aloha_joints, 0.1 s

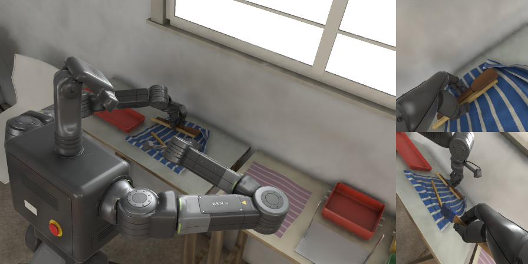R joints 93 50 -83 142 44 -80 71, 420 -101 873, 18 3 -98, 91 38 17, 0, tips 30 50 120, 24 59 127, 7 44 122, -10 43 56, -22 42 51. L joints 79 25 -68 90 39 -83 60, 623 91 812, 0 0 -100, -100 -5 0, 24, tips 15 -28 124, 24 -67 125, 6 -66 125, -10 -42 56, -22 -42 51. Torso joints 180. Base. Camera -319 -608 1757, 65 41 -64, 58 -81 7
[1.378, 0.441, -1.183, 1.566, 0.676, -1.454, 1.043, 0.25, 0.015, -0.028, 0.124, 0.024, -0.067, 0.125, 0.006, -0.066, 0.125, -0.010, -0.042, 0.056, -0.022, -0.042, 0.051, 1.625, 0.870, -1.455, 2.478, 0.761, -1.398, 1.242, 0.00, 0.030, 0.050, 0.120, 0.024, 0.059, 0.127, 0.007, 0.044, 0.122, -0.010, 0.043, 0.056, -0.022, 0.042, 0.051, 0.180, 0.000, 0.000, 0.000]

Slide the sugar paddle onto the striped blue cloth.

[1.371, 0.450, -1.182, 1.608, 0.672, -1.477, 1.063, 0.10, 0.016, -0.036, 0.122, 0.023, -0.064, 0.124, 0.006, -0.062, 0.124, -0.010, -0.043, 0.056, -0.021, -0.042, 0.051, 1.625, 0.870, -1.455, 2.478, 0.761, -1.398, 1.242, 0.00, 0.018, 0.080, 0.101, 0.019, 0.033, 0.115, 0.005, 0.039, 0.118, -0.010, 0.043, 0.057, -0.021, 0.041, 0.051, 0.180, 0.000, 0.000, 0.000]
